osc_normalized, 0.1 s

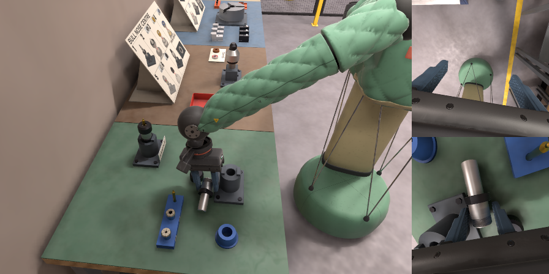R 795 -590 24, 15 20 -97, 12 -98 -19, 41. L 636 76 278, 0 0 -100, 0 -100 0, 110. Camera 1250 -420 677, -68 -26 -69, -35 94 -1

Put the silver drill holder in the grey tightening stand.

[0.000, 0.006, 0.001, 0.000, 0.000, 0.000, 0.98, 0.000, 0.000, 0.000, 0.000, 0.000, 0.000, -1.00]
